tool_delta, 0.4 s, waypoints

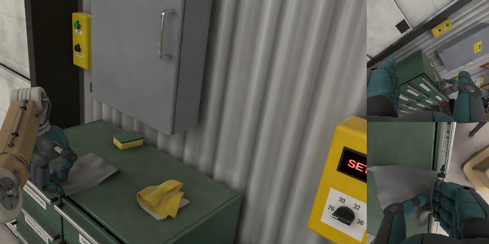R -315 615 912, 16 97 19, -63 25 -74, 9, tips 0 -17 176, 43 18 181, 14 18 181, -14 18 181, -43 18 181. L -847 534 1086, 89 3 46, 25 -87 -43, 156, tips 0 96 180, 43 -93 184, 14 -93 184, -14 -93 184, -43 -93 184. Camera 634, 4 40 92, 100 -9 0

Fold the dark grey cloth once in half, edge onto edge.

R501492495478499498491t500513496i500491498m500491498r500491498l500492499 L500500500t500500500i500501500m500501500r500501500l500501500
